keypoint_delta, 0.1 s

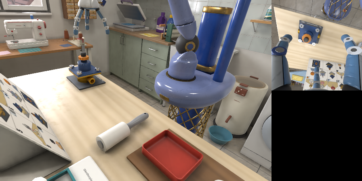R -204 132 806, 0 100 0, 42 0 -91, 142, tips 0 -81 147, 70 40 147, -70 40 147. Base. Camera 410, 3 48 88, 100 -6 0

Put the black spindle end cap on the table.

R498503501515500487486500514t500511500i490494500m510494500 B500500500
